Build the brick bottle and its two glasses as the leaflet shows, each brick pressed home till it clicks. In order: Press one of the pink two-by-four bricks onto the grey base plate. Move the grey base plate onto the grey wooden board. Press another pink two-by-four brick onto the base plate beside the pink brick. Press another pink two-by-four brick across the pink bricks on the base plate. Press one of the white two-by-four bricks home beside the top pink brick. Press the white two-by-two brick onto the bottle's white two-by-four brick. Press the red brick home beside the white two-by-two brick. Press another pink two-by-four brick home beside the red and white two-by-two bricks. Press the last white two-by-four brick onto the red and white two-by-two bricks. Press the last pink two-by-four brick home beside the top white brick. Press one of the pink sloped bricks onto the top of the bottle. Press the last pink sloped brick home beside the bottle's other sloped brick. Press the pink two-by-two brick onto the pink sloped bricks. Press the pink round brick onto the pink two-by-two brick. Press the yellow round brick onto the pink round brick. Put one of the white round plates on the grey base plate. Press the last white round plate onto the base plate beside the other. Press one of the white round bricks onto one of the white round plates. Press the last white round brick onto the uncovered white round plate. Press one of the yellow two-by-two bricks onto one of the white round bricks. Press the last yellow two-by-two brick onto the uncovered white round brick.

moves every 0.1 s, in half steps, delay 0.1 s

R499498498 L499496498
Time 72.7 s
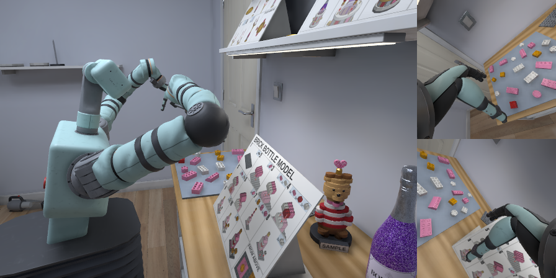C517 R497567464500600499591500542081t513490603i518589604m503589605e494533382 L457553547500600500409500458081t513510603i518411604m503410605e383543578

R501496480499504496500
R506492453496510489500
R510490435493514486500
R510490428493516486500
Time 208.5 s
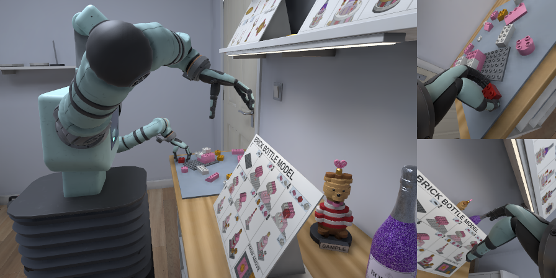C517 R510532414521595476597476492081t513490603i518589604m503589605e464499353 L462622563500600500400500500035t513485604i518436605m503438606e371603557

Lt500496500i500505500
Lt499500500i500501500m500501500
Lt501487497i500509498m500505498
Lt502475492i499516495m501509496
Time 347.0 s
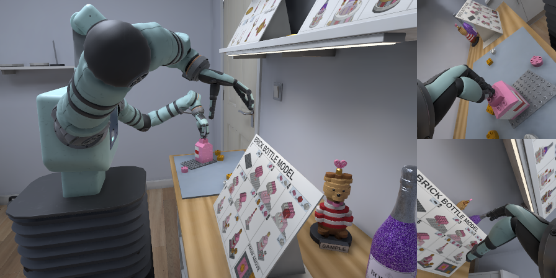C517 R510532414521595476597476492081t513490603i518589604m503589605e464499353 L490592563501600500442500581000t511462603i518463604m503462603e412578584

L501498502
L501488502
L500482500t502495499
L497484497t502496499i499501500
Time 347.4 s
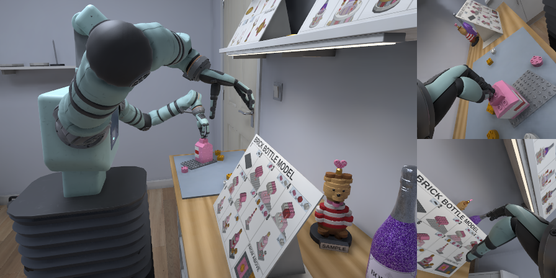C517 R511532414521595476597476493081t513490603i518589604m503589605e464499353 L490591564500600500442500581000t511463603i518462604m503460605e412576585

Lt503495499m500500499
hold
L497496499t503492498i499505498m500502499
Lt503492497
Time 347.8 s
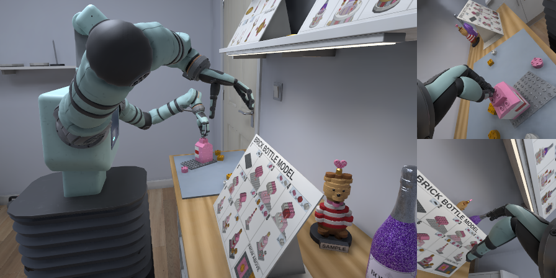C517 R510532414521595476597476492081t513490603i518589604m503589605e464499353 L490590563500600500442500581000t511462603i518460605m503460604e412575585

L497494497m500502499
L488480485t502503500i500496501m500494501
L478468470500496500500t502518502i501482502m500481502
L463474450500492500500t502527502i501475501m499474501e479500506
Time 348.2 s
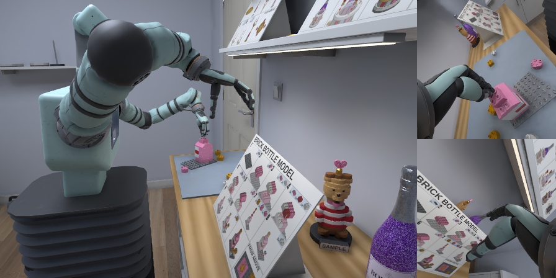C517 R511532414521595476597476493081t513490603i518589604m503589605e464499353 L488587561500600500441500581000t510463603i517458605m503457605e411573586

L451486435500490500500t502524501i500477500m501480500
L448494427498488501500i500485499m501488499
L448500427498486501500i500493499e469512496
L447512430498486501500
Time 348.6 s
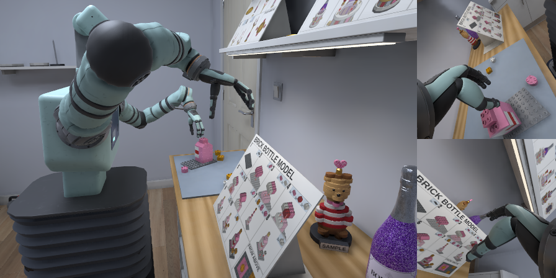C517 R510532414521595476597476492081t513490603i518589604m503589605e464499353 L478585547500600501435500576043t513488605i518433606m503433606e403575586

L451530435498488501500
L463554452498488501500e466548472
L477570470498488501500
L486580484500490500500e461566450
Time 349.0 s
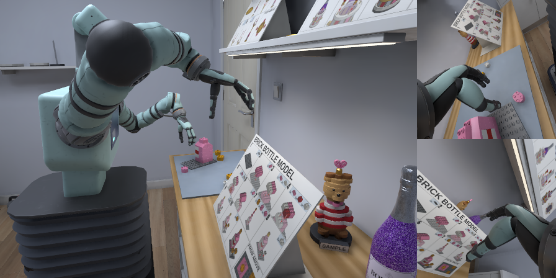C517 R510532414521595476597476492081t513490603i518589604m503589605e464499353 L470594535500600500427500569046t513489605i518431606m503431606e395585581

L491580493500492500500
L497564497
L499542498
L499520498
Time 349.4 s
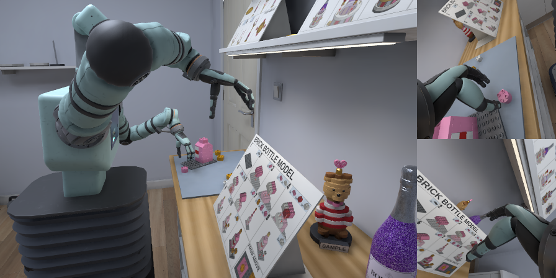C517 R510532414521595476597476492081t513490603i518589604m503589605e464499353 L468610534500600499424500565046t513490605i518431606m503431606e389594572

hold
hold
hold
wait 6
L497510499e495512487
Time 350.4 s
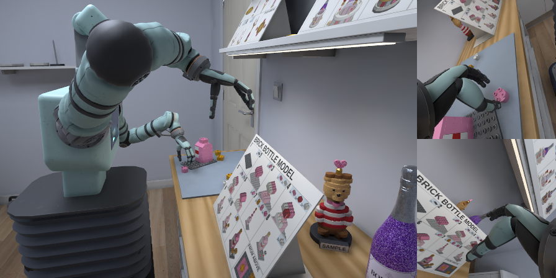C517 R510532414521595476597476492081t513490603i518589604m503589605e464499353 L468612534500600500424500565046t513490605i518431606m503431606e388595572

L497524497500498500500
L494532496
L494534496
L496526495
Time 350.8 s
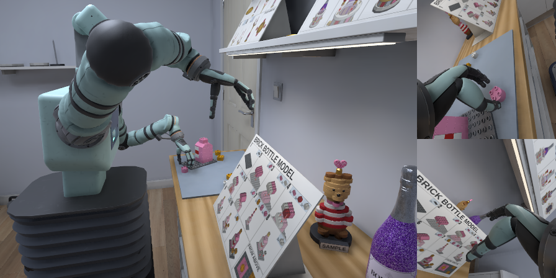C517 R510532414521595476597476492081t513490603i518589604m503589605e464499353 L468618533500600500423500564046t513490605i518431606m503431606e385598567

L497516497
L497508499
hold
hold
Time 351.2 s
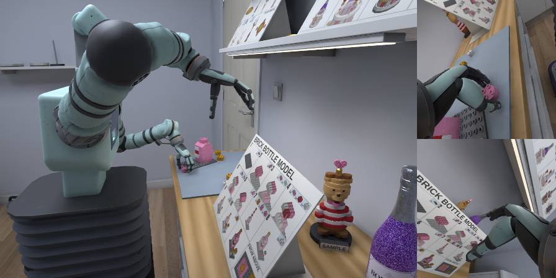C517 R510532414521595476597476492081t513490603i518589604m503589605e464499353 L468622533500600500424500564046t513490605i518431606m503431606e384600566

hold
Lt500493500i500506500m500506500
Li500511500m500510500
Li500507500m500506500
Lt500495500i500506500m500505500
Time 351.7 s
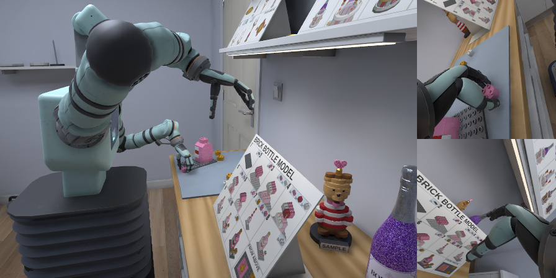C517 R510532414521595476597476492081t513490603i518589604m503589605e464499353 L468621533500600500423500564032t513484605i518439606m503439606e384600566

Lt500496499i499503499m500502499
Lt501486496i499510497m500506498
Lt502478493i499515495m500508497
Lt501480494i500513496
Li500513497
